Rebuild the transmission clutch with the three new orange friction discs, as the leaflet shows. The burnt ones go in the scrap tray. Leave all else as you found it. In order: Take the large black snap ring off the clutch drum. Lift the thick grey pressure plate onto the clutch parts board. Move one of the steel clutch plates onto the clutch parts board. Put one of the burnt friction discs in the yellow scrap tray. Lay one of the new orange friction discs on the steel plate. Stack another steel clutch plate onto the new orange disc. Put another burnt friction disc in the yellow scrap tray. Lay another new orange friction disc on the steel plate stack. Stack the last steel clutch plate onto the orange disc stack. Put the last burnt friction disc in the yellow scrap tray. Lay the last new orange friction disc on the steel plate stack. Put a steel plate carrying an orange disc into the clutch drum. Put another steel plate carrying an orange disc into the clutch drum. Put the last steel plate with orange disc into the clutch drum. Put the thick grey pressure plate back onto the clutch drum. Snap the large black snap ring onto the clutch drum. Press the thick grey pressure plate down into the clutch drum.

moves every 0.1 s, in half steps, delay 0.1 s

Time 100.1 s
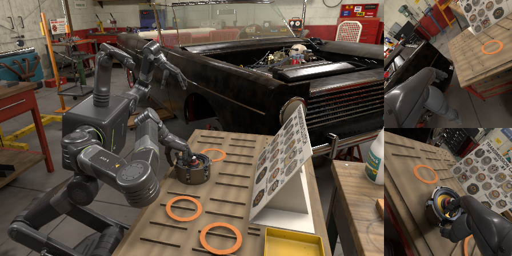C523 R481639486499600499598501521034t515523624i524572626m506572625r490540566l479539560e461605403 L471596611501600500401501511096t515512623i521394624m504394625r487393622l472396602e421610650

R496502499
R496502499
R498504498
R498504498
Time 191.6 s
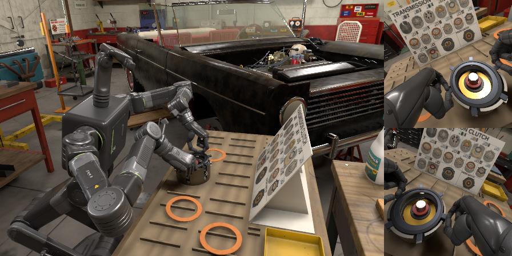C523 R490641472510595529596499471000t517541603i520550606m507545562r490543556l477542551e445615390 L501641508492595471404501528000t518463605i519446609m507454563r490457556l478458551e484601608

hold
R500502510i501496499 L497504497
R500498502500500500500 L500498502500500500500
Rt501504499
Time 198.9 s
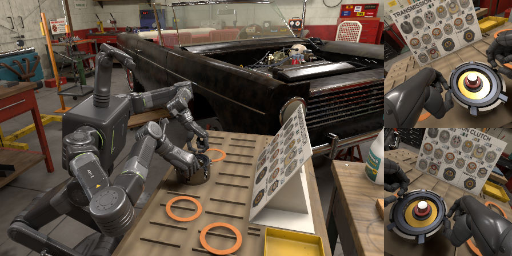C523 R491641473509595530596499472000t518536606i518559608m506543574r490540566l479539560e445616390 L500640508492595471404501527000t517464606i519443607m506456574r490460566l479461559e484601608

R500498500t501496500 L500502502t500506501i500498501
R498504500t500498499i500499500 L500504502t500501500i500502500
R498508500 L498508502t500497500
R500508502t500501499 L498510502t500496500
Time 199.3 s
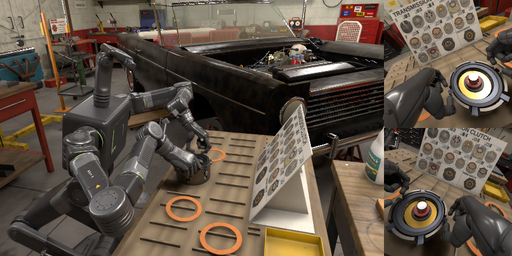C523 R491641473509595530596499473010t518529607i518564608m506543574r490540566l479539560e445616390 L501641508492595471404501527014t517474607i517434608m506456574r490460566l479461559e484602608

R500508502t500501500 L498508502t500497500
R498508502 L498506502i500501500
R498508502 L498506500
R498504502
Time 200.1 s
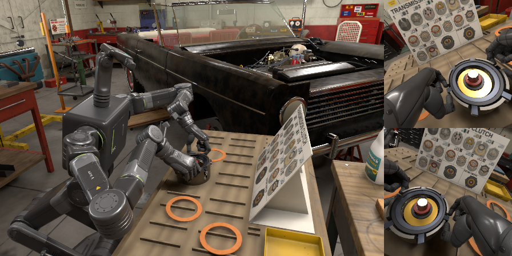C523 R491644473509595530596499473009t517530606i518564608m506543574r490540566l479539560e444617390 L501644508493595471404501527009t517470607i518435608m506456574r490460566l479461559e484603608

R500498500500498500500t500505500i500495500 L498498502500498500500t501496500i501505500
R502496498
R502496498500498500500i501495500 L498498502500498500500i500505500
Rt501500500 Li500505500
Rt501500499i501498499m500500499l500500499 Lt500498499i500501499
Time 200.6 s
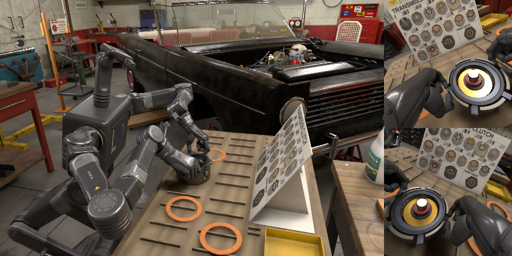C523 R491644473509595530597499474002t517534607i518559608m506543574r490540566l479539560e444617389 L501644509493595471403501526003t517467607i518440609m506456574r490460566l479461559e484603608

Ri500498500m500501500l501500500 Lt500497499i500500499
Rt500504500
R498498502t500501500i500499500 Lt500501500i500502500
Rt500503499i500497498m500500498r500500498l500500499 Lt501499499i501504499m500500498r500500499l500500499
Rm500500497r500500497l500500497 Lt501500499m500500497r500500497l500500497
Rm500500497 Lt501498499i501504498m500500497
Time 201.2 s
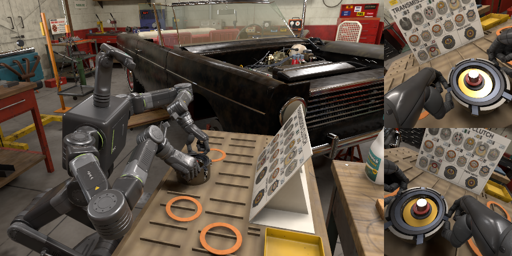C523 R491644472509595530596499474001t518534606i519556607m506544573r491540565l479539559e444617389 L501644509493595471403501525002t517465606i519441608m506456573r490460565l478460559e484603608

Rt500504499i500497499m500500497r500500497l501500497 Lt500497499i500505498m500500497r500500497l501499498
Rm500500497r500500497 L498496500t500498500i500502499m500500497r500500497l501499498
Rt500504498m500500497l500500498 Li500503499m500500497l500499498
Ri500497499m500500497r499501497l500500498 L498494502m500500497r500499498l500500498
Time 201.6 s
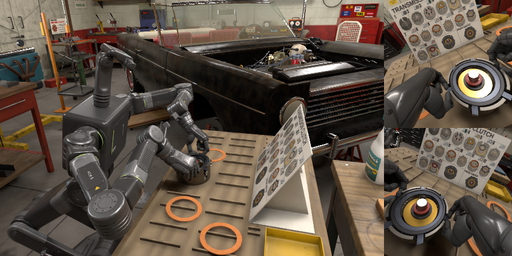C523 R491644473509595530597499474000t517536606i519554607m506544569r491540561l480539555e444617389 L501644509493595471403500526000t517464606i519444607m506456569r490460561l479460555e484603608

R498496500m500500497l500501498 L498494502
Rm500500497 Lt501498499
Rr500501499l500501499 Li501503499
Rt500501500i500500501m501500500r500501500
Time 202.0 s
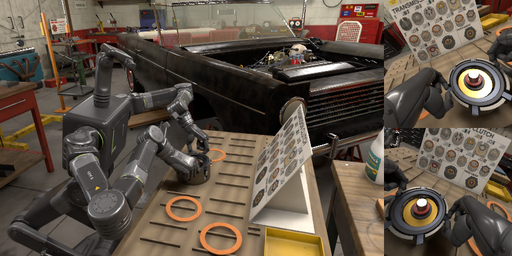C523 R491644472509595530597499474000t517536606i519554607m506544565r490541558l479540553e444617389 L501644509493595471403500526000t517463606i519444608m506456567r490459560l479460554e484603608

Rm500500503r500500502l500500501
Rm500499504r500499503l500500503 Lt500497499
Ri500500499m500499504r500499503 Li500504498
Rm500500503r500500503l500499503 Lr500499499
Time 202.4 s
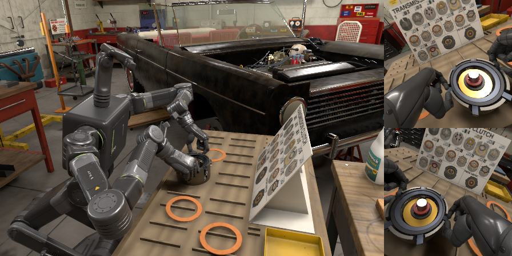C523 R491644472509595530597499474000t517536607i519554608m506544568r490541561l479540555e444617389 L501644509493595471403500526000t517463606i519444608m506456567r490459560l479460554e484603608

Rm500500502 Lm500500499
Rm500500502r500500502 Lt501498499i501503499m501500500
R498496502l500500501 Lr500500501
L498494502m500500501l500500501
R498492502i500499500 L498492502
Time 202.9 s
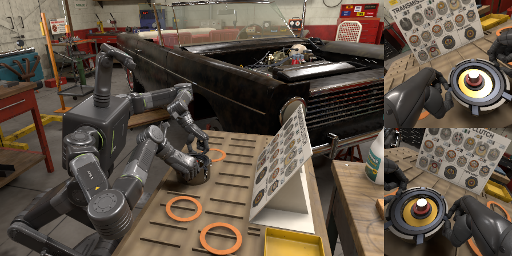C523 R491644472509595530596499474000t517536606i519555607m507543572r490541564l479539558e444617389 L501644509493595471403500526000t517463606i519444608m507456567r490458560l479460554e484603608

R498488502m500500499l500500499 L498488502t500498499m500500501r500501501
R498486502r500500499 L498486500t500499499i500502498m500500502l500500501
R500488502t501502499 L498486500r500501501
R500490502 Lt501500500i500501499m500500503r500500502l500501502
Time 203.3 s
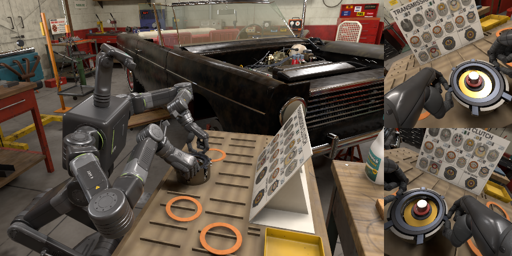C523 R491643473509595530597499474000t517536607i519554608m507543571r490541563l479539557e444617390 L501642509493595471403500526000t517464606i519444608m507456568r490459561l479460555e484602608

R498492502m500500501l500500501 L498494502t500498500i500502499
Rt501501500r500500501 Lt500497499i500503498m500500501
Li501504498m500500498r500500499l500499499
Lt501498499i501503498
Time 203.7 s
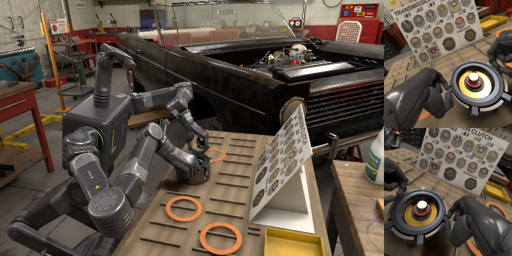C523 R491642473509595530597499474000t517536607i519555608m507543571r490541563l479539557e445616390 L501641509493595471403500526000t517463606i518444608m507456570r490459562l479461557e484602608

Rt501501499m500500501
Rr500500501
Rl500500501 Lm500500501
R498494502 L498496500i500502499l500501500
R498490502 L498492500r500500501
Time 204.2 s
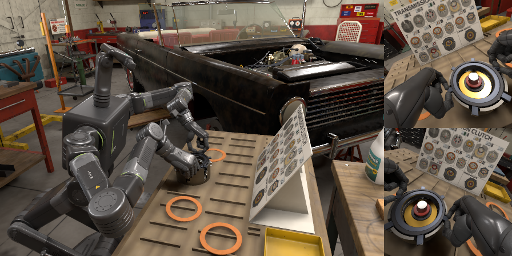C523 R491642473509595530597499474000t517535607i519555608m507543572r490541564l479539558e445616390 L501641509493595471403500526000t517463606i519444608m507456569r490459561l479460556e484602608

R498486502 L498488500
R498484502 L496484499
R500480502 L496480499t500499499m500500501l500500501
R499478504 L496478499
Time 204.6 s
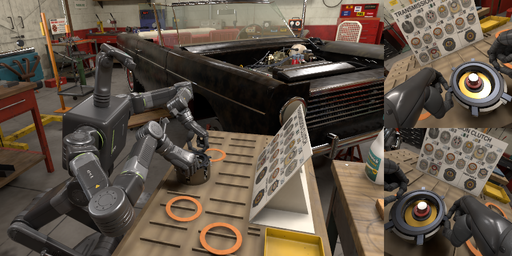C523 R491640473509595530597499474000t517535607i519555608m507543572r490541565l479539559e445615390 L500640509493595471403500526000t517463606i519444608m507456569r490459562l479461556e484601608

R497478503 L498478500
R497478503 L498478500
R498480502 L498480500
R500484502 L498484500t501498499
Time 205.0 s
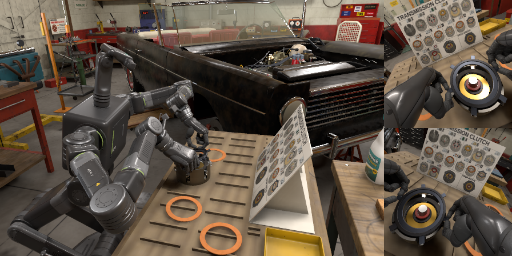C523 R491636473509595530596499474000t518536607i519555608m507543572r490541565l479539559e446613391 L500636508493595471403501526000t517464606i519444608m507456570r490459562l479460556e484599607

R498488502 L498488500
R498492502
L498494502
hold
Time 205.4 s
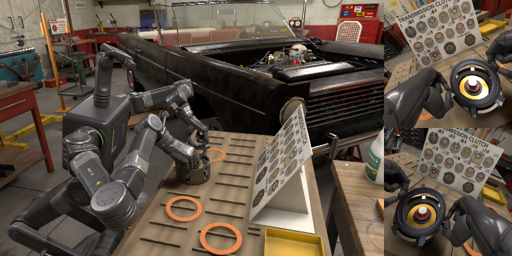C523 R491634473509595530597499474000t518536607i519555608m507543572r490541565l479539559e447612391 L500634508493595471403500526000t517464606i519444608m507456570r490459562l479460556e485598607

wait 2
L500498502
R498498502500502500500 L502498502500502500500
R498502502500504500500 L503502505500504500500
R498504502500504500500 L503504505
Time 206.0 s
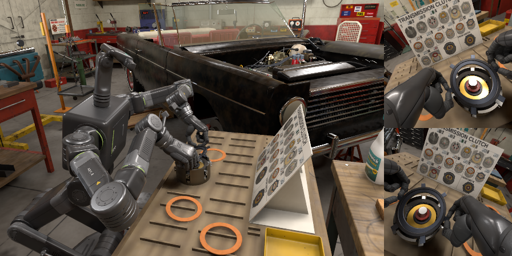C523 R491634473509595530596499473000t518536607i519555608m507543572r490541565l479539559e447612391 L500634508493595471403501526000t518464606i519444608m507456570r490459562l479460556e484598607

R496508501 L501508504500502500500
R496510499 L500508502e497502505
R498510498 L498512502
R498510498 L498512502
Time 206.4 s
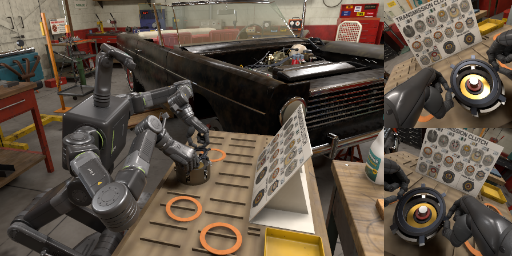C523 R491636473509595530596500472000t518536607i519555609m507543572r490541565l479539559e447613391 L501636509492595471404500528000t518464606i519444609m507456570r490459562l479460556e484599608

R498512500t499501500 L498514502
R498510500 L500512500
R498510500 L500510500
R498508500 L498508502
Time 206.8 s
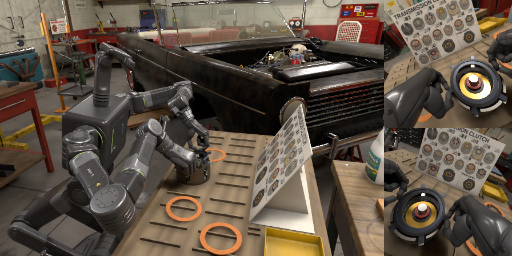C523 R491639473509595530596500472000t518536607i518556609m507543572r490541565l479539559e446614391 L501639508492595471404500528000t518463606i518444609m507456570r490459562l479460556e484601608

R498506500 L498504502
L498502502t499499500i501503498
hold
Li501504497m500500499l500500499
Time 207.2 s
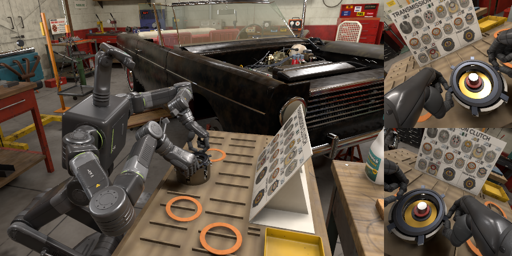C523 R491641473509595530596499472000t518536607i518556609m507543572r490541565l479539559e445615390 L501641509492595471404500528000t518463606i519444609m507456570r490459562l479460556e484602608

Lr500500499
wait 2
R498500500i500499499 L498500502i500502499
R498502500i500501500 L500502502t501500500i501500500r500500501
R498506500t500499500 L500506502t500501500i500499500
R498506502t500498500i500501500 L498506502t500502500i500498499
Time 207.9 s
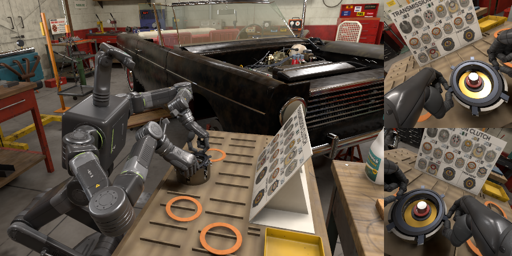C523 R491641473509595530596500472000t518536607i518557609m507543572r490541565l479539559e445616390 L501641509492595471404500528000t518463606i519443609m507456569r490459562l478460556e484602608

R498506500t500497500i500502499 L498508502t499503500i499498499
R498506500t500496501i499503499 L497506503t500504501i500497499
R497504497t500492500i499509499m500500501 L499506504t500508502i499492500m500500502r500500501l500500502
Rt500495500i499507500r500500501l500500501 L499502504t500505501m500500503r500501502l500500503
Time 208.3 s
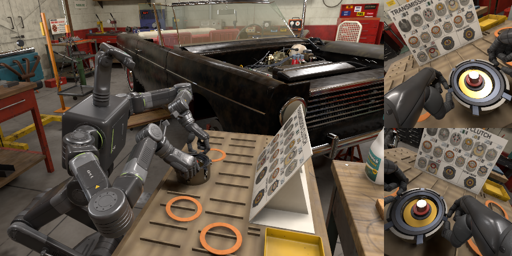C523 R491643472509595530596500472003t517533607i518559609m507543572r490541565l479539559e444617390 L501643509492595471404500528003t518466606i518440608m507456569r490459562l478460556e484603609

R496500499 Lt499503499i499496499m500500504r500501503
Ri500501500m500500501 Ll500500502
R498498502
Ri500500499
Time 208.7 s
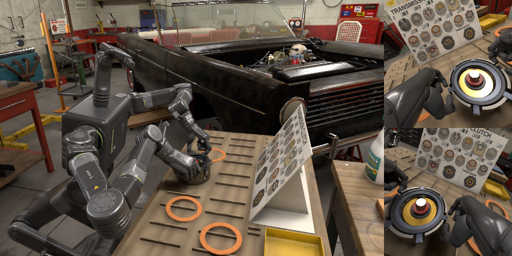C523 R491644472509595530596500472012t517528607i517566608m507543573r490541566l479539559e443617389 L501643509492595471404500528011t517471606i518434608m507456573r491460565l478461558e484604609

hold
R502498500 L502498500 B499500500
R506498499 L506498499 B496500500
R513498499 L513498499 B493500500
R516496500 L516496500 B490500500
R523496499 L521496499 B488500500
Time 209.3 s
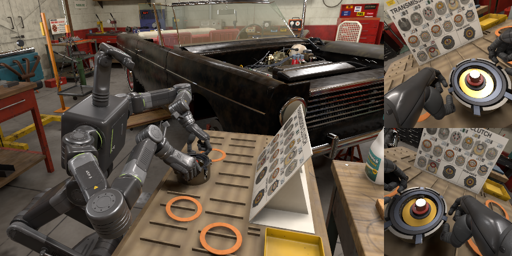C523 R491644472509595530596500472012t517528607i517566608m507543574r490541566l479539560e442617390 L501644509492595471404500528011t517472606i517434607m507456574r490460566l478461559e482604609

R523498499 L523498499 B487500500
R523498497 L523498499m500500501e502496498 B488500500
R517498498 L516498500 B491500500
R511498498 L511498498 B494500500
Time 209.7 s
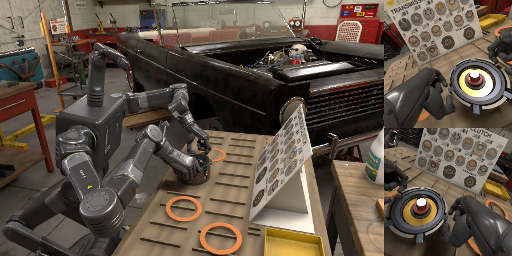C523 R490644472509595530596500472012t517528607i517566608m507543574r490541566l479539560e438617391 L501643509492595471404500528011t517472606i517434607m507456574r490460566l478461559e478604609

R504498501
hold
hold
hold
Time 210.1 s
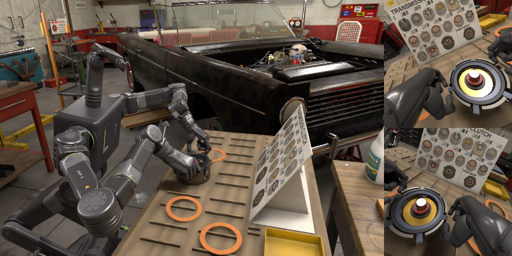C523 R491644472509595530596500472012t517528607i517566608m507543574r490541566l479539560e437617391 L501643509492595471404500528011t517472606i517434607m507456574r490460566l478461559e476603609

L498498502
hold
hold
R497500497 L499500504
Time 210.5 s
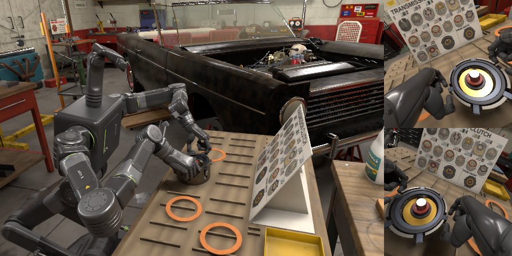C523 R490644472509595530596500472012t517528607i517566608m507543574r490541566l479539560e437617391 L501643509492595471404500528011t517472606i517434607m507456574r490460566l478461559e476603609

R495502493500498500500 L500502508500498500500
R496502491 L499502512
R496502491 L497502512
L498500508
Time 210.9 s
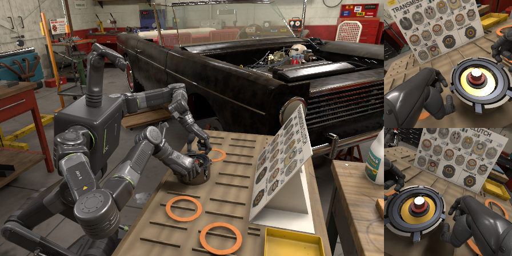C523 R490644471509595530596500473012t517528607i517566608m507543574r490541566l479539560e435618390 L501644511492595471404500527011t517472606i517434607m507456574r490460566l478461559e476604610

hold
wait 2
Rt500505499i501495500 Lt500496500i500505500
hold
Ri500495500 Li501505500
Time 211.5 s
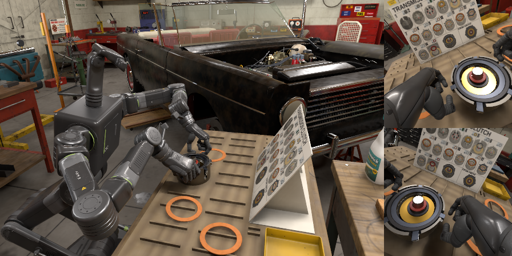C523 R490645470509595530596500473010t517529607i518565608m507543574r490541566l479539560e434618390 L501644511492595471404500527010t517471606i518435608m507456574r490460566l478461559e475604611

Rt500502500i500495500 Lt501498500i501505500
Ri500495500 Li500505500
Rt500502500i501495500 Lt500498500i500505500
Rt500503500i501495500 Lt500497500i501505500
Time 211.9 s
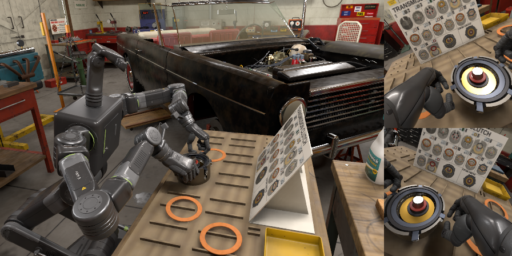C523 R490645470509595530596500473002t517533606i518558608m507543574r490541566l479539560e434618390 L501644511492595471404500527003t518467606i518442608m507456574r490460566l478461559e475604611

Rt500503500i501495500 Lt500497500i501505500
Rt500503500i500496500 Lt500497500i501504500
Rt500503500 Lt500497500
Rt500503500 Lt500497500i500501500
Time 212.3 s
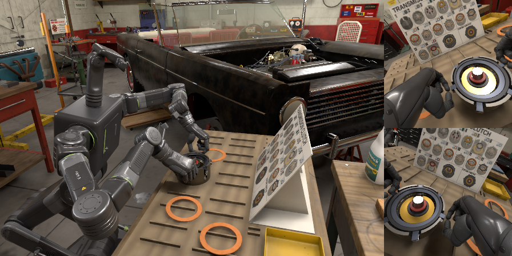C523 R490645470509595530596500473000t518537606i519552608m507543574r490541566l479539560e434618390 L501644511492595471404500527000t518464606i519448608m507456574r490460566l478461559e475604611

Rt500504500 Lt500496500
Rt500505500 Lt500496500
Rt500501499i500498499 Lt500495500
Rt501502498i501497498m500500498r500500499l500500498 Lt500498498i500503498m500500499
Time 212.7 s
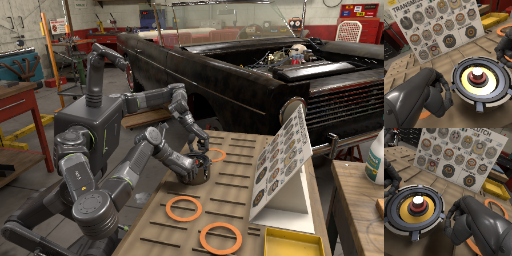C523 R490645470509595530596500473000t517540607i519552608m507543574r490541566l479539560e434618390 L501644511492595471404500527000t518460607i519448608m507456574r490460566l478461559e475604611

Rm500500497r500500497 Lm500500497r500499498l501500498
Rt500502499m500500497l501500497 Lr500500497
Rt500502499m500500497r500500497 Lm500500497l500500497
R500498500l500501498 Lm500500497r499500497
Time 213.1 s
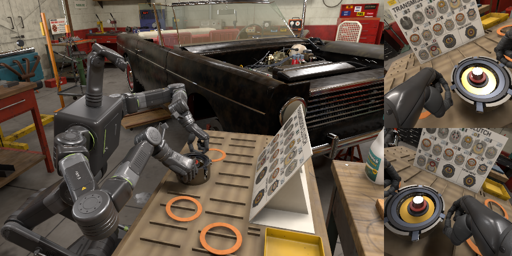C523 R490645470509595530596500473000t518540606i520551608m507543571r490541563l479539557e434618390 L501644511492595471404500527000t517460606i519449608m507456572r491460563l479461557e475604611

Rm500501498 L500496500l500499498
R502498502r500500499 L498496498m500500498r500499498
R501498504 L499494496
R502496509 L497496493
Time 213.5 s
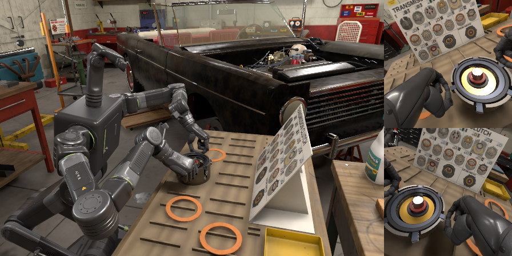C523 R490645470509595530596500473000t518540606i520551608m507544569r490541561l479540555e435618390 L501644511492595471404500527000t517460606i519449608m507456569r490459561l479460555e475604611

R502496509 L498496491
R500496510 L496498491
R500498510
R499498512 L494498492
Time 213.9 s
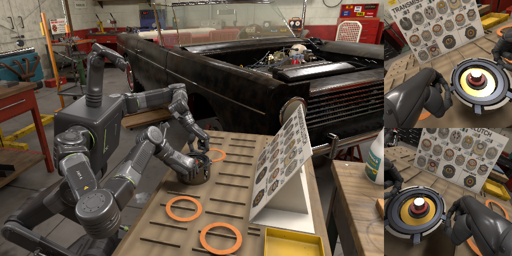C523 R491644471509595529596500472000t517540606i520551608m507544569r490541561l479540555e436618391 L502644510492595471404500526000t517460606i519449607m507456568r490459560l479460555e476604609

L494498490
hold
Ri500497499
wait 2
L494500492
R498498508
R498496508 L493498494
R496494507 L493496494
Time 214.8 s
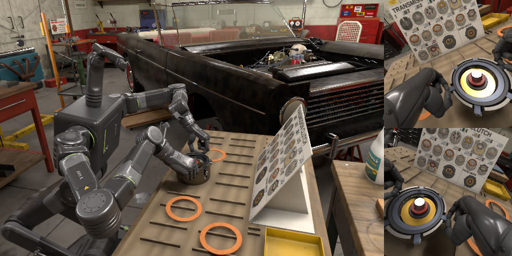C523 R491644471509595530596500472000t517540606i519551608m507544569r490541561l479540555e436618391 L502644510492595471403500526000t516460605i519449607m507456568r490459560l479460555e476604609

R498490508 L493492494t501498500
R499488506 L491488494
R499488506 L493486494
R498490508 L493488494
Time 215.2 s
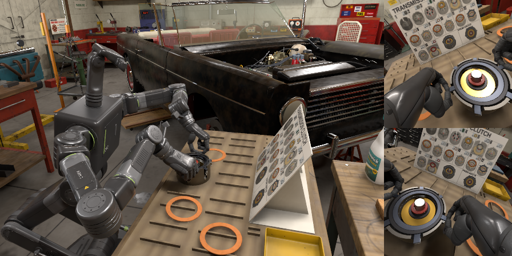C523 R491643471509595530596500472000t517540606i519551608m507544568r490541561l479540555e436617391 L501643510492595471404500526000t516460606i519449608m507456568r490459560l479460555e476604609

R498490508 L495490495
L495492495
hold
hold
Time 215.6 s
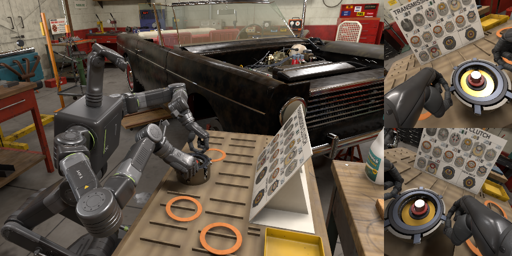C523 R491642471509595530596500472000t517540606i519551608m507544568r490541561l479540555e437617391 L501642510492595471404500526000t516460606i519449608m507456568r490459560l479460555e476603609

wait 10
R498494508 L495494495
L495492495
R498490508 L495490495
R501488506 L495488495
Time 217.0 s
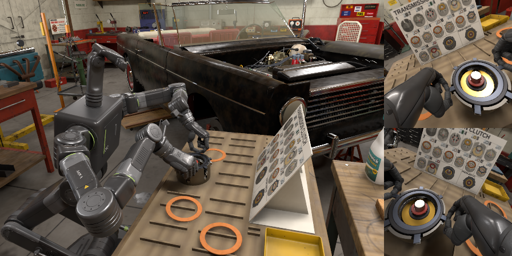C523 R491642471509595530596500472000t517540606i519551608m507544568r490541561l479540555e437617391 L501641510492595471404500526000t516460606i519449608m507456568r490459560l479460555e476603609

R501484506 L495484493
R501484506 L495482493
R498484508 L495482493
R498484508 L493482494
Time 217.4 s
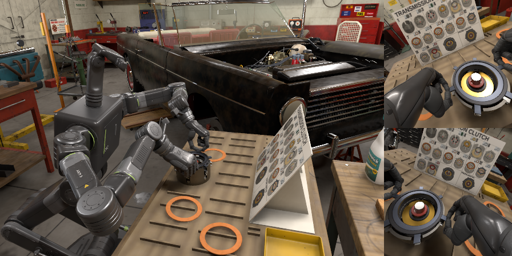C523 R491640471509595530596500472000t517540606i519551608m507544568r490541561l479540555e437616391 L501640510492595471404500526000t516460606i519449608m507456568r490459560l479460555e476602609

R498482508 L493482494
R501482506 L493482494
R498482508 L495482493
R498484508 L495482493
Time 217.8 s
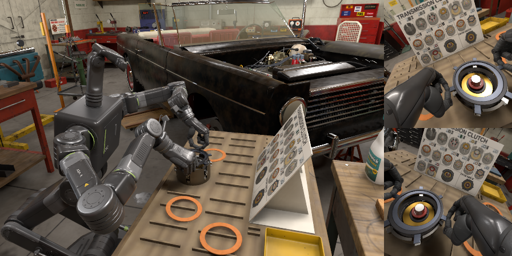C523 R491637471509595530596500472000t517540606i519551608m507544568r490541561l479540555e438615391 L501637510492595471404500526000t516460606i519449608m507456568r490459560l479460555e476601609

R498484508 L495484495
R498486508 L495486495
R498488508 L495488495
R498492508
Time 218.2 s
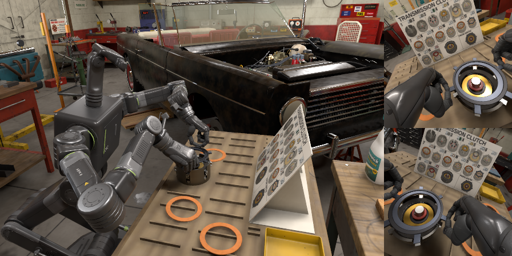C523 R491635471509595530596500472000t517540606i519551608m507544568r490541561l479540555e438613391 L501634510492595471404500526000t516460606i519449608m507456568r490459560l479460555e476599609

R498494508
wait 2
R502496511 L498496498
R506496512 L502496498
R514496518 L511496505
